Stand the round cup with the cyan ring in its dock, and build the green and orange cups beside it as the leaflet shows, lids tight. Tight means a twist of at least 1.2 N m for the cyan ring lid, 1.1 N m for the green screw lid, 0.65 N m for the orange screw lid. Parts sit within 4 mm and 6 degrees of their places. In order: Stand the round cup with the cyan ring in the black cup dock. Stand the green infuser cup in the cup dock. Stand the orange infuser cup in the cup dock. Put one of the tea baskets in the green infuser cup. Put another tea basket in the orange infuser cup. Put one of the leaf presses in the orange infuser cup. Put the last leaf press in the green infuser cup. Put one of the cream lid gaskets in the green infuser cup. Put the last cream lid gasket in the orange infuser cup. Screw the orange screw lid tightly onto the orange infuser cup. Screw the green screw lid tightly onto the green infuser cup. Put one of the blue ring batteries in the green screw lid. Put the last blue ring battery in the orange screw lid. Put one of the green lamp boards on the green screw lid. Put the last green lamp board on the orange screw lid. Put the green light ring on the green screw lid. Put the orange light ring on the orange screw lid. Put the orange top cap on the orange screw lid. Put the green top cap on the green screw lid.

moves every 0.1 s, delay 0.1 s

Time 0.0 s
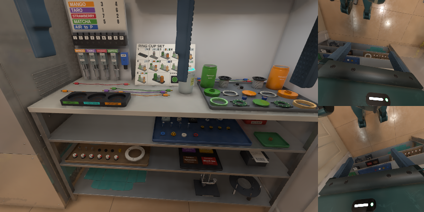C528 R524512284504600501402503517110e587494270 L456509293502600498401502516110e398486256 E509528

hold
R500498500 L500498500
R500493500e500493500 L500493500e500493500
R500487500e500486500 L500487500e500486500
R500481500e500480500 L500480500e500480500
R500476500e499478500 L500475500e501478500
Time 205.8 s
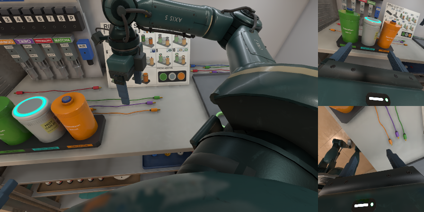C545 R484571331500600497527503596086e553534348 L404588277499516599600501500105e393556150 E452546

R566513508499496499500
R566513507500496499500
R566513505500496499500
R567513504500495500500e560503441
R566514505500495500500e553505434
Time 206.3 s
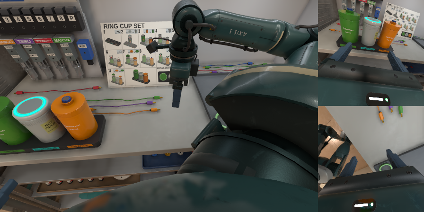C545 R518578334501600496520503598086e590537328 L404588277499516599600501500105e393556150 E452546

R565514507500496500500e542505433
R566515506500496499500e531505432
R566515506500496499500e524504434
R567516505500495499500e517504438
R567517505500495499500e510503446
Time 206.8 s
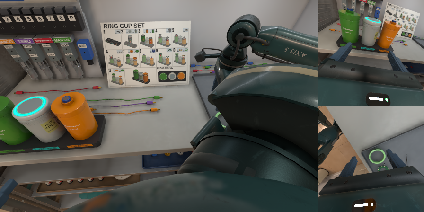C545 R552585337500600496512504599086e611540293 L404588277499516599600501500105e393556150 E452546

R566517504500496499500e505504454
R565515505500496499500e502504463
R565514506500495500500
R566514507500495500500
R567515507500496499500e500502486
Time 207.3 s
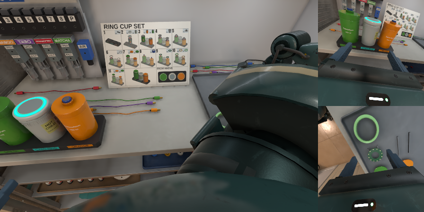C545 R587594339500600496504504600086e613542270 L404589277499516599600501500105e393556150 E452546

R566516507501496499500e499506495
R565517509501496499500e500505504
R565517510500496499500e500505510
R565516509500497499500
R565514508500497500500
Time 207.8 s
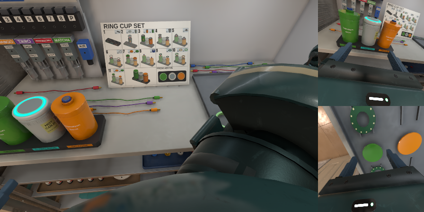C545 R625603342501600496497504600086e613544270 L404589277499516599600501500105e393556150 E452546

R559512506
R549510505501498499500
R536507504
R523505504
R511502504
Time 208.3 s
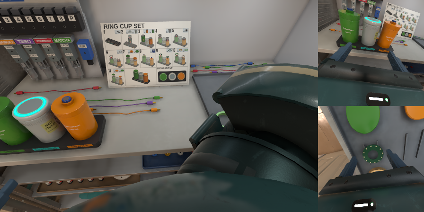C545 R648608343501600496494504600086e613545279 L404589277499516599600501500105e393556150 E452546

hold
hold
hold
hold
hold
hold
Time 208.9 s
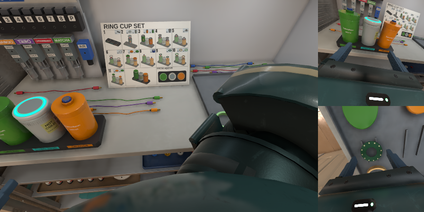C545 R649608344502600497494503600086e612546281 L404589277499516599600501500105e393556150 E452546

R500510501
R500518502
R500519502
R500514501
R500508499
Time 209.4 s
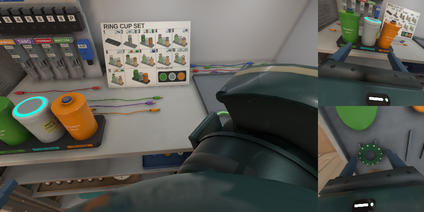C545 R649615345502600497494503600086e612548283 L404589277499516599600501500105e393556150 E452546

hold
hold
R500500500500500500475
hold
hold
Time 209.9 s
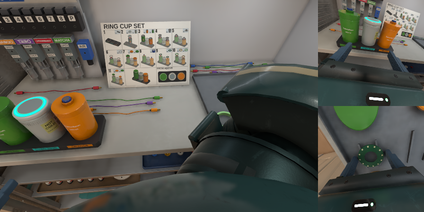C545 R649616345502600497494503600077e612549283 L404589277499516599600501500105e393556150 E452546

hold
hold
hold
R500498500
R500491500
R501483500
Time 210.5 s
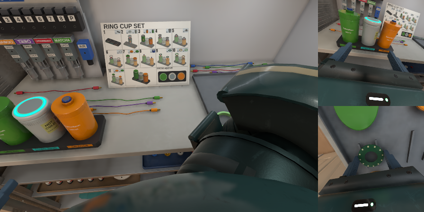C545 R649615345502600497494503600071e612549283 L404589277499516599600501500105e393556150 E452546

R501478500
R501477500
R500481500
R500486500
R500493500
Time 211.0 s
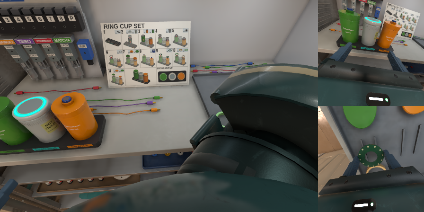C545 R650604345502600497494503600071e613543282 L404589277499516599600501501105e393556150 E452546

hold
hold
B501501500
B502504500
B505509500
R499499500 B509516500
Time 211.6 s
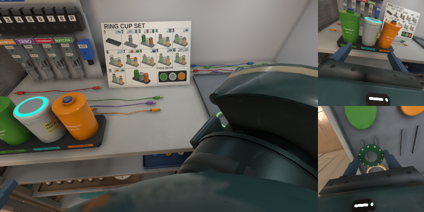C545 R650604345502600497494503600071e613542282 L404589277499516599600501501105e393556150 E452546

B512523499
B515529499
B517532499
B519534500
B519535500
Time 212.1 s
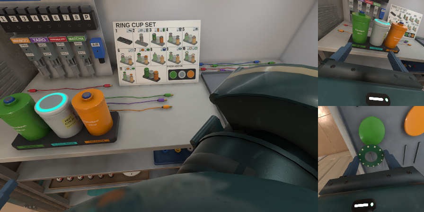C545 R650604345502600497494503600071e614542282 L404589277499516599600501501105e395556151 E452546

B519535499
B518533499
B516530499
B514525500
B511520500
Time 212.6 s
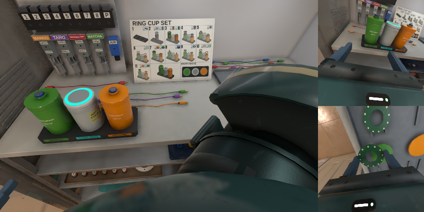C545 R650604345502600497494503600071e614542282 L404589277499516599600501500105e395556151 E452546

B507513500
B503506500
hold
hold
hold
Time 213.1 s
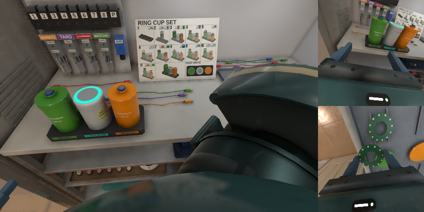C545 R650604345502600497494503600071e612542282 L404589277499516599600501500105e393556150 E452546

hold
hold
hold
R486497499
R471493498
R455489497500500501500
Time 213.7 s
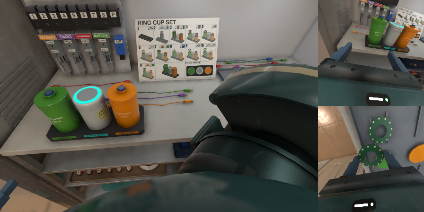C545 R644603344502600497494503600071e613541278 L404589277499516599600501501105e393556150 E452546

R444487497500500502500
R437486497500500502500e500496480
R435486496499500503500e501497486
R436486497e500497492
R436486496499500503500e499497497
